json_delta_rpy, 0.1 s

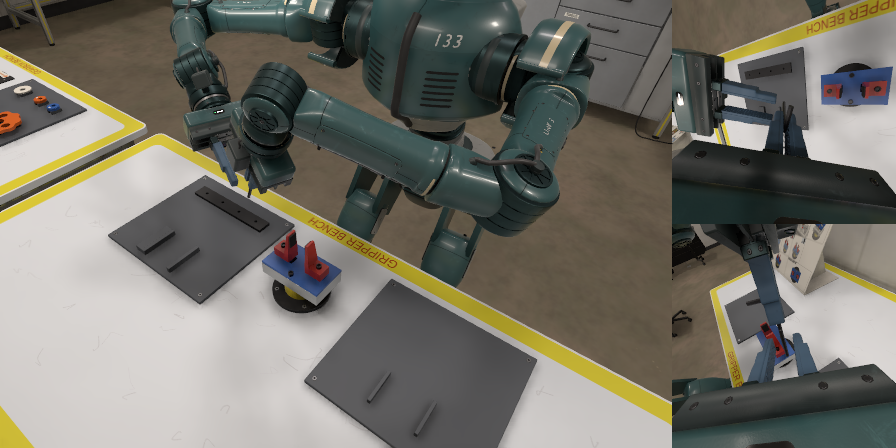R 434 -119 1015, 34 80 -50, 92 -39 0, 25. L 448 -79 1034, -19 -46 -87, 34 80 -49, 4. Base. Camera 825 345 1459, -60 -42 -68, -59 80 3

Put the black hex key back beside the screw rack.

{"right": {"position": {"x": 0.7, "y": 2.2, "z": -2.0}}, "left": {"grip": 0.00}}
